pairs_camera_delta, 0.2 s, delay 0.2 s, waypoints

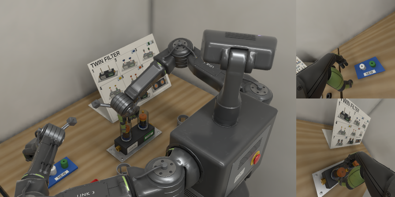R -91 107 1316, 0 78 62, 14 -61 78, 43, tips 16 17 124, 24 74 125, 6 75 125, -10 43 56, -22 42 51. L -371 222 1150, 0 78 62, 84 35 -43, 47, tips 15 -16 124, 24 -78 125, 6 -77 125, -10 -40 66, -22 -39 60. Base. Camera 1862, 1 -78 -62

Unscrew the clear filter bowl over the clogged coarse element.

R: position x=+1 y=+0 z=+0 rotation rx=+0.4 ry=-41.6 rz=-32.5 grip=-15 thumb thumb_x=-2 thumb_y=+16 thumb_z=-3 index index_x=-1 index_y=-7 index_z=-1 middle middle_x=+0 middle_y=-7 middle_z=-2 ring ring_x=+0 ring_y=+0 ring_z=+0 little little_x=+0 little_y=+0 little_z=+0 | L: position x=+1 y=+0 z=+0 grip=+1 thumb thumb_x=+0 thumb_y=+0 thumb_z=+0 index index_x=+0 index_y=+0 index_z=+0 middle middle_x=+0 middle_y=+0 middle_z=+0 ring ring_x=+0 ring_y=+0 ring_z=+1 little little_x=+1 little_y=+0 little_z=+0 | base forward=+0 left=+0 turn_left=+0.0
